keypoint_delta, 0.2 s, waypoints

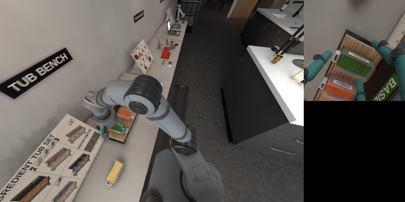R -229 614 246, -1 100 0, -60 -1 -80, 101. Base. Camera 779, 0 79 61, 100 0 0

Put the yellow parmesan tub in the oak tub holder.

R511524371552500422449499575 B499500500
